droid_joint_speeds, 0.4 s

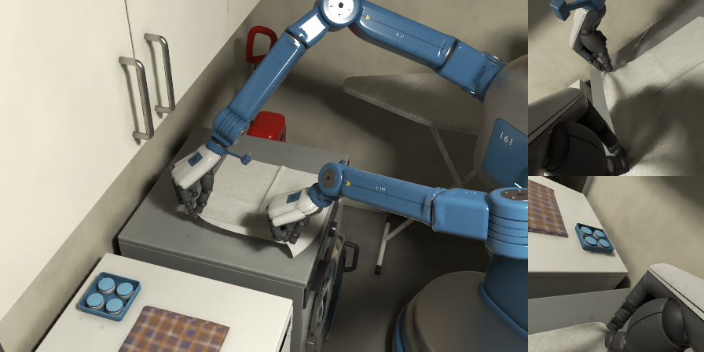R joints -58 147 19 79 107 -14 39, 927 -422 915, 5 4 -100, 100 -1 5, 0, tips 18 56 177, 23 74 179, 9 64 89, -14 61 80, -31 59 73. L joints 103 9 -113 91 71 -43 56, 742 -199 920, 0 0 -100, -76 65 0, 0, tips 21 -54 178, 24 -73 178, 9 -64 89, -14 -61 79, -31 -59 72. Torso joints 324. Camera 1300 740 2044, -35 -68 -64, -89 46 0

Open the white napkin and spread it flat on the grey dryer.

[-0.02, -0.15, 0.14, 0.15, -1.55, -0.01, 1.39, 1.00, 0.000, 0.000, 0.000, 0.000, 0.000, 0.000, 0.000, 0.000, 0.000, 0.000, 0.000, 0.000, 0.000, 0.000, 0.000, -0.01, 0.00, 0.00, -0.01, 0.00, 0.02, -0.03, 1.00, 0.000, 0.000, 0.000, 0.000, 0.000, 0.000, 0.000, 0.000, 0.000, 0.000, 0.000, 0.000, 0.000, 0.000, 0.000, -0.001]
